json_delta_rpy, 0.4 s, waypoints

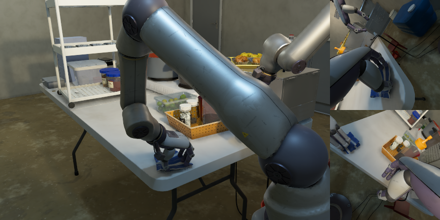R 447 50 135, -20 -8 -98, 90 39 -21, 44, tips 16 21 137, 25 81 138, 5 81 137, -15 82 134. L 419 318 20, 34 -3 -94, -26 96 -13, 47, tips 15 -20 137, 25 -84 138, 6 -84 138, -15 -85 134. Camera -368 519 481, 93 -20 -32, -22 -98 -3

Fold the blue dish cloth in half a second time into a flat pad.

{"right": {"position": {"x": 0.2, "y": 0.0, "z": 0.0}, "thumb": {"thumb_x": -0.3, "thumb_y": -0.3, "thumb_z": -0.2}, "index": {"index_x": -0.5, "index_y": 0.1, "index_z": 0.0}, "middle": {"middle_x": 0.0, "middle_y": 0.1, "middle_z": 0.0}, "ring": {"ring_x": 0.4, "ring_y": 0.1, "ring_z": 0.0}}, "left": {"position": {"x": 0.6, "y": -1.2, "z": -6.2}, "rotation": {"roll": 4.9, "pitch": 1.7, "yaw": 0.0}, "grip": 0.48, "thumb": {"thumb_x": 3.7, "thumb_y": 2.5, "thumb_z": 0.3}, "index": {"index_x": -0.2, "index_y": -0.1, "index_z": 0.0}, "middle": {"middle_x": 0.0, "middle_y": -0.4, "middle_z": 0.0}, "ring": {"ring_x": 0.4, "ring_y": -0.1, "ring_z": 0.0}}}
